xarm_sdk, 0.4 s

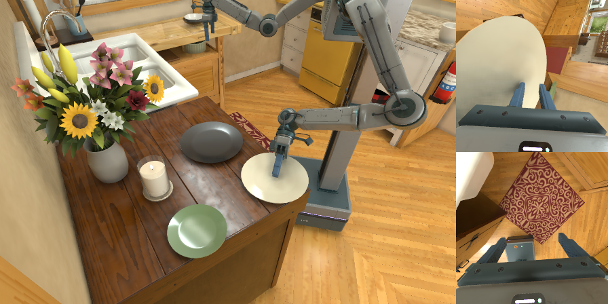R 725 -239 1084, 0 0 -100, 0 -100 0, 110. L 254 631 944, 11 85 -52, 7 52 85, 29. Camera 277 1290 1646, 16 -71 -68, -98 -22 -1
right.set_servo_cartesian([725.4, -239.2, 1083.9, 179.9, 0.1, 0.0])
right.set_gripper_position(850)
left.set_servo_cartesian([254.5, 631.0, 944.4, 121.3, 0.0, 172.4])
left.set_gripper_position(225)

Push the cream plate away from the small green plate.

right.set_servo_cartesian([725.3, -239.3, 1084.2, 179.9, 0.0, 0.0])
left.set_servo_cartesian([249.2, 623.3, 953.9, 121.3, 0.0, 171.9])
left.set_gripper_position(231)
